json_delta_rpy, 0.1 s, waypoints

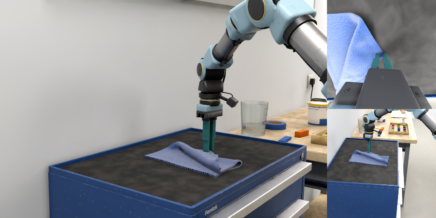R 368 -709 975, 0 0 -100, -81 -59 0, 12. Camera 678 539 1297, -13 -98 -16, -99 13 1

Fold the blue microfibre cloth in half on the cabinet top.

{"arm": {"position": {"x": 4.0, "y": 2.7, "z": -1.6}, "rotation": {"roll": 0.0, "pitch": 0.1, "yaw": 0.0}, "grip": 0.08}}
